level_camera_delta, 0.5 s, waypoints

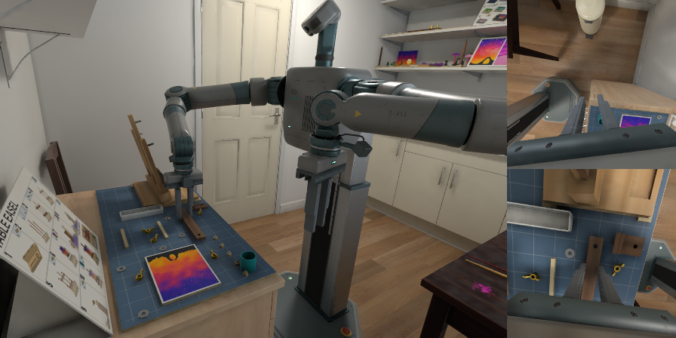R -231 494 942, 0 100 0, 86 0 51, 29. L 156 308 575, -1 100 0, -69 0 -73, 30. Base. Camera 1324, 2 31 95, 100 -5 0

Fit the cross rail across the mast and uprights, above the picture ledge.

R435339611480500531471 L500500501500500500500 B500500500
